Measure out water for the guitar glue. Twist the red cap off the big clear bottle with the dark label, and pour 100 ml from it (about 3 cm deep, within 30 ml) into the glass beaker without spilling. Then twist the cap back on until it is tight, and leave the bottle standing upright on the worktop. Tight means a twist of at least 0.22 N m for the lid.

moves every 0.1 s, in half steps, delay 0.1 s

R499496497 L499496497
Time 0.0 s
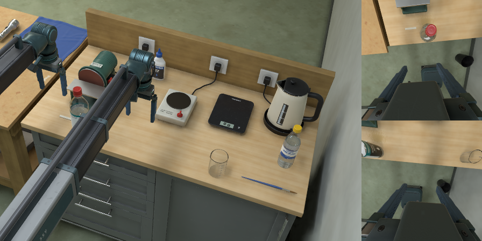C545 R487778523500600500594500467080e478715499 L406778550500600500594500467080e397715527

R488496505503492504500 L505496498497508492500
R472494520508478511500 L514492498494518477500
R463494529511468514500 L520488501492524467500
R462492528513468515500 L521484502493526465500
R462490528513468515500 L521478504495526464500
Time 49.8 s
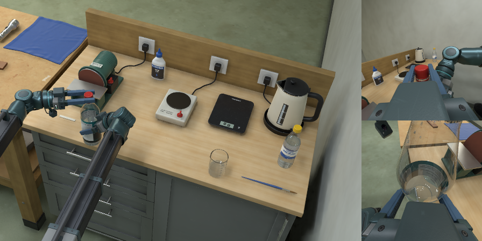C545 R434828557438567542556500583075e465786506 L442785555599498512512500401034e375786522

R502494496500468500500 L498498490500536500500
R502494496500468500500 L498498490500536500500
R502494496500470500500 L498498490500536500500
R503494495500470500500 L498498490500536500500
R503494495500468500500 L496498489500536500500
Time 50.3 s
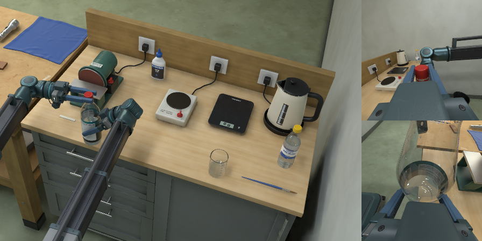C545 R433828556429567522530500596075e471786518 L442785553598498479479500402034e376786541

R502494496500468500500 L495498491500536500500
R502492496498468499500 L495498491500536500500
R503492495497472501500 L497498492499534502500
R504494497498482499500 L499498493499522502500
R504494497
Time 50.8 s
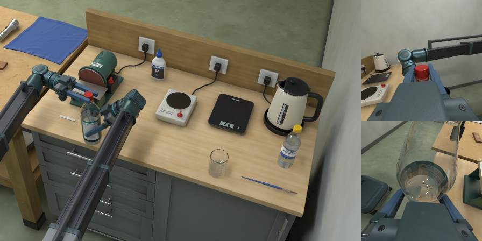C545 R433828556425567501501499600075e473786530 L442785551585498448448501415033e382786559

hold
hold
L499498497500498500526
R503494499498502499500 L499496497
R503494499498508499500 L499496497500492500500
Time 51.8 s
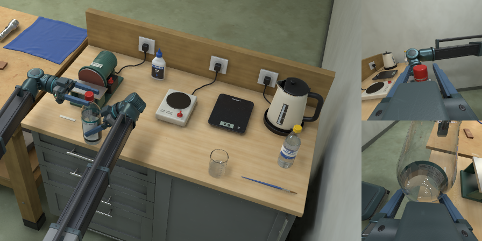C545 R434828556427567514519500598075e472786522 L442785552594498466466500406059e378786548

R502496501500550500500 L499496511500440500500
R502496501500550500500 L498496508500440500500
R502494501500550500500 L498496508500442500500
R504494502500550500500 L498496508500442500500
R502496501500550500500 L497496510500440500500
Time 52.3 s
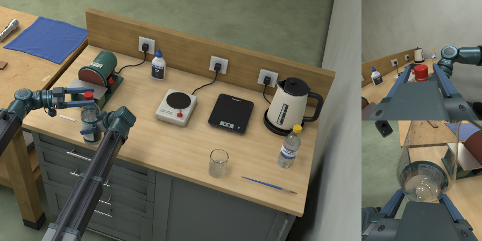C545 R434828557441567546562500578075e464786504 L442785555598498519519500402059e375786518

R503494499500550500500 L494494508501442498500
R504494500500550500500 L495496506501442498500
R503496499500548500500 L493496505500444500500
R503496499500542500500 L494496504500452500500
R501494498500530500500 L496496500500464500500
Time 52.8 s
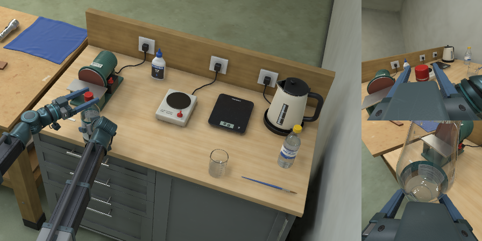C545 R435828558469567568591501541075e450786491 L441785558574498567567500426059e385786492

R501494498500516500500 L498496499500480500500
hold
L501496498500498500500
hold
hold
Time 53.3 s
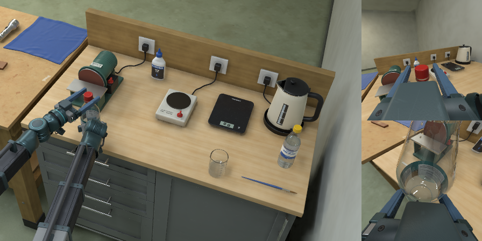C545 R435828558479567571596501528075e444786488 L440785558561498579579500439059e391786486

L498496495500500500471
L499496493
hold
hold
hold
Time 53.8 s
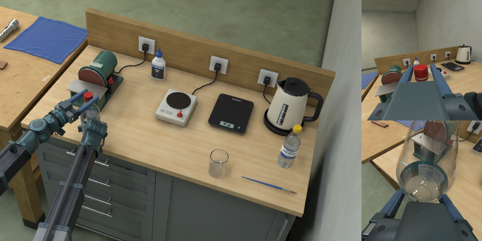C545 R435828558479567571596501528075e445786488 L440785558561498579579500439039e391786485

L502496496500500500494
hold
hold
hold
hold
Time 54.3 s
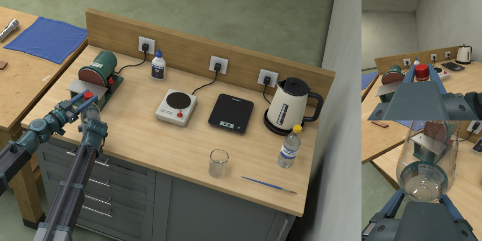C545 R436828558479567571596501528075e445786488 L440785558561498579579500439034e392786485

R497496496501486498500 L503496495500516500500
R497496496501474498500 L505496494500532500500
R497496496500468500500 L505498494498536499500
R496496496500468500500 L506496492500536500500
R497494496500468500500 L504494491500536500500
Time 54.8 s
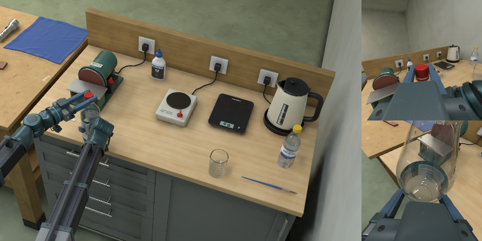C545 R435828558468567567591501542075e450786491 L441785557575499567567500425034e385786492

R496496496500468500500 L504496493500536500500
R497494496500468500500 L504496493500534500500
R498494495500468500500 L503494490500534500500
R498494495500468500500 L501494489501536498500
R497494496500468500500 L500494491498536499500
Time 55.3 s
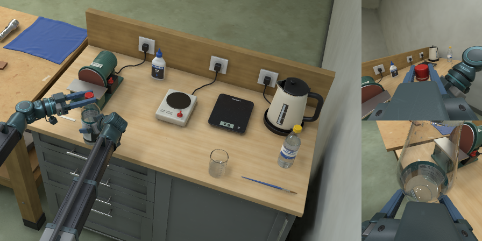C545 R435828558450567555574500567075e460786498 L442785556592499538538501408034e378786507

R497494496500468500500 L500494491498534499500
R498494495500468500500 L501494489500536500500
R498494495499468502500 L501494489500536500500
R499494497499468502500 L501494489498536499500
R499492497499468502500 L499494488498536499500
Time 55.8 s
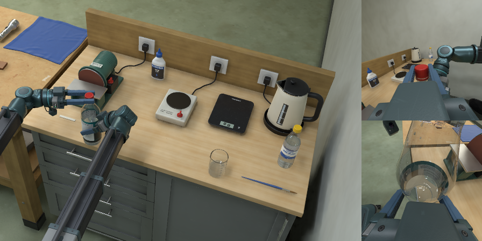C545 R434828557436567538551500586075e467786508 L442786554600499505505501400034e374786526

R500492496499468502500 L499494488500536500500
R500492496497468501500 L499494488498536499500
R500492496497468501500 L498494486498538499500
R500492496497466501500 L498494486500540500500
R500494496496466503500 L498494486500540500500
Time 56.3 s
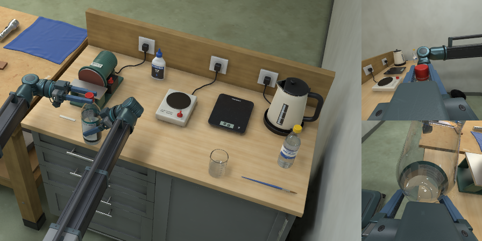C545 R434828556428567520525498597075e471785519 L442786552596499474474501404034e376785544

R500494496496464500500 L498496486500540500500
R500494496496468500500 L498496486500538500500
R500494496494478499500 L500496487500526500500
R501494498493490501500
hold
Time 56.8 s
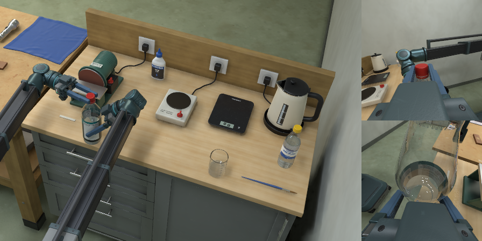C545 R434828556426567502500497600075e473786529 L441786552585499448448501415034e382786559

hold
R501492498 L499494497500500500500
hold
hold
R503494499494498499500
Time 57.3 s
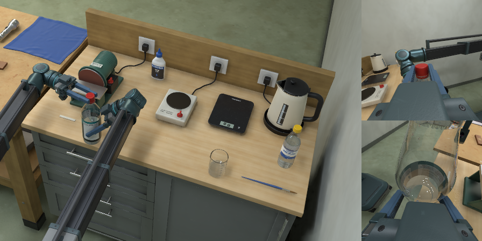C545 R433828556425567501499497600075e473786530 L441785552585499448448501415034e382786560

L499494497500500500500
hold
L500494496
hold
L501494494500502500526
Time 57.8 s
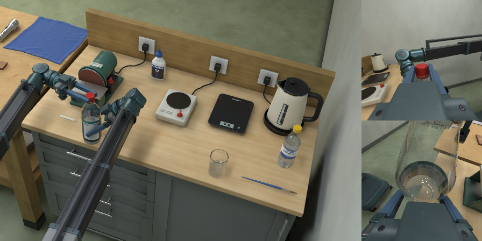C545 R433828556425567500498498600075e473786531 L441786552586499448448500414034e382786560

hold
hold
hold
hold
hold
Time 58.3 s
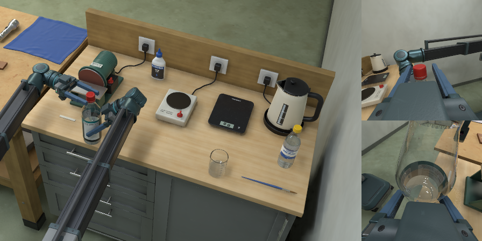C545 R434828556426567498498500600075e473786532 L441785552585499448448500415060e382786560

hold
hold
hold
hold
hold
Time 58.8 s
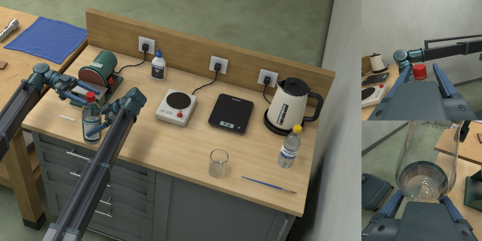C545 R434828556426567498498500600075e473786532 L441785552585499447447500415060e382786560

L499494497500504500500
L499494497500506500500
L499494497
hold
hold
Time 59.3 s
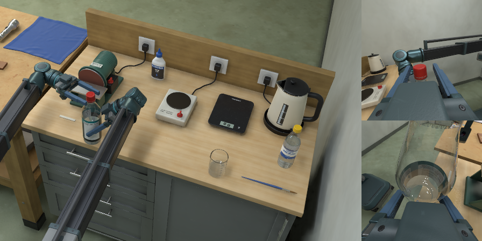C545 R434828556426567498498500600075e473786532 L441785552584499445445500416060e383786561

R499492497500506500500 L479496507500498500500
R500492500500512500500 L460496518502496501500
R500492500500520500500 L450496524502492501500
R503494504500526500500 L453496523500490500500
R507494517501528498500 L457494519500492500500
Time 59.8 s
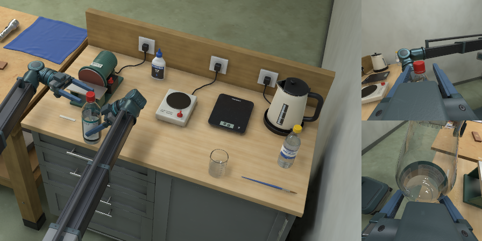C545 R434828556425566505507501600075e473786529 L434786555585499448448501415060e375786563

R515496532499528497500 L461494516500494500500
R522498546499526497500 L466494514500496500500
R524500554499520497500 L470496512
R522500546499512497500 L478494509500498500500
R515498532 L486494506
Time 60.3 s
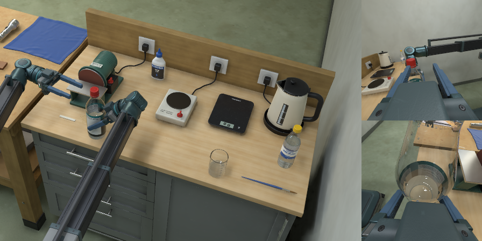C545 R438829566430568522530501595075e474785528 L424786560588499452452500412060e365785565

R506494514 L493494501
hold
hold
hold
hold
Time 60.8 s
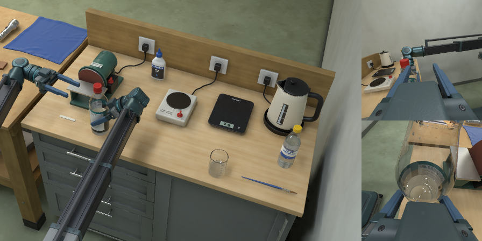C545 R440829571431569523532501595075e475785532 L422786562588499453453500412060e363785566

hold
R501496498
L502498496
R502498496
R502500496 L499500497
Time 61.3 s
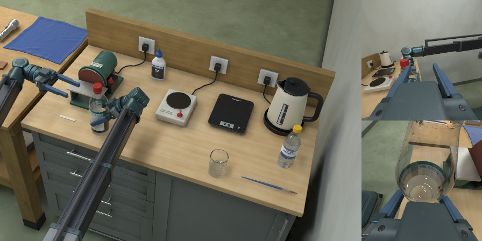C545 R440829571431569523532501595075e475786532 L422786562588499453453500412060e363786566

R501500498 L499500497
R501502498 L499502497
R501500498 L499502497
R500502496e500508500 L499502497e501508503
R499504497e500510500 L499502497e503510504
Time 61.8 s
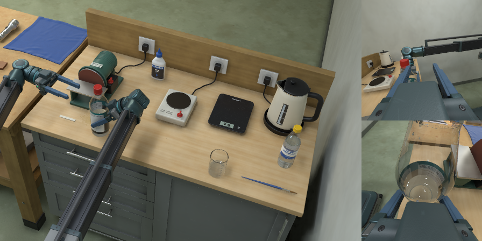C545 R440831571431569523532501595075e476787532 L422788562588499453453500412060e363787566

R501504498e499512502 L501504498e503512504
R501504498e499510502 L501504498e503510504
R502504496e500510500 L500504496e503510504
R500504496e500510500 L500504496e501510503
R499502497e499510502 L499504497e503510504
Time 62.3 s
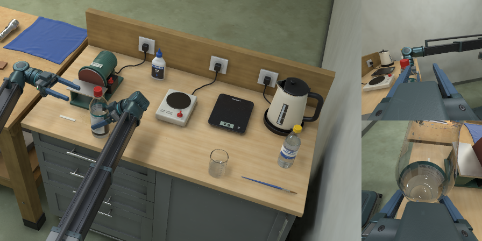C545 R440834571431569523532501595075e476790532 L422790562588499453453500412060e363790566

R501502498e499510502 L501504498e502510505
R501502498e501510503 L501504498e503510504
R501502498e499508502 L499502497e501508503
R501492498e501500503 L499494497e501500503
hold
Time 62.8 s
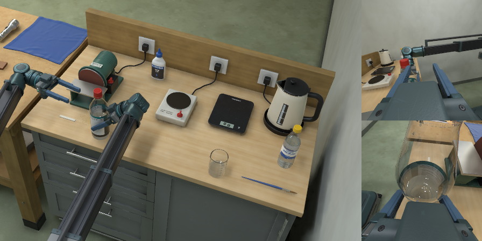C545 R440836571431568523532501595075e476792532 L422792562588499453453500412060e363792566

hold
hold
hold
R499494497500500500514
hold
